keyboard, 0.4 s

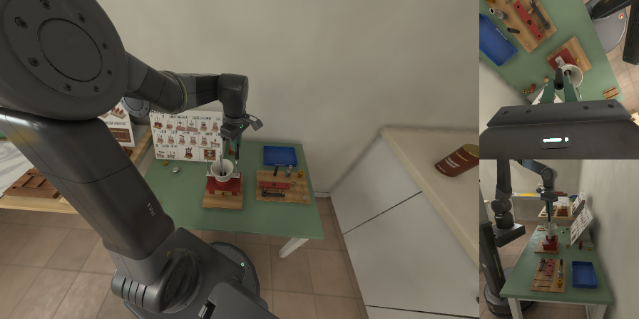R -14 443 432, 0 100 0, -56 0 -83, 17. Base. Head -61 50. Camera 776, 0 77 64, 100 0 0

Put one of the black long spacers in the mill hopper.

> f5 x17
